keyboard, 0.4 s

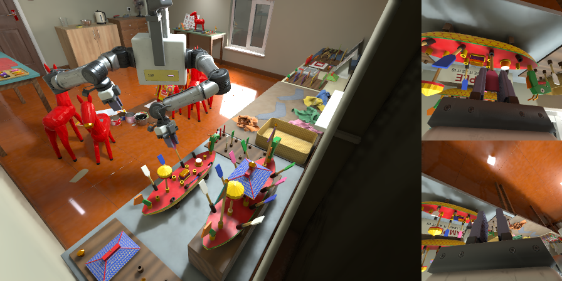R -419 472 839, 23 96 14, -20 -10 97, 20. L -157 615 752, 38 88 -28, 59 0 81, 23. Base. Camera 1552, 3 62 79, 100 -4 0

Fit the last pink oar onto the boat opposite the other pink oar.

L> d2 f6 s1 x23
